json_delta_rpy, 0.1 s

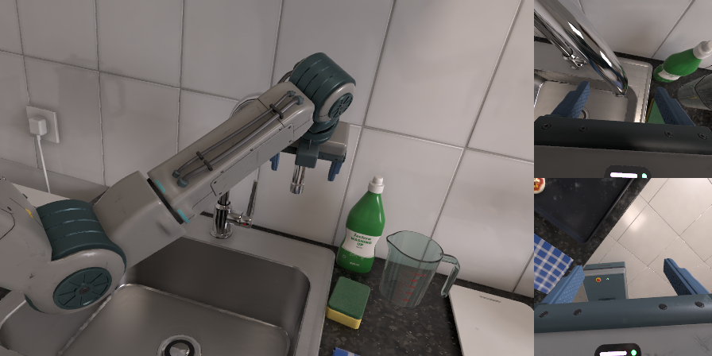R 725 -240 1084, 0 0 -100, 0 -100 0, 110. L 726 436 1120, 36 45 -82, 78 -63 0, 90. Camera 311 -63 1411, 51 74 -45, 85 -50 14

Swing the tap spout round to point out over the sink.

{"left": {"position": {"x": 1.4, "y": 4.1, "z": -5.9}, "grip": 0.45}}
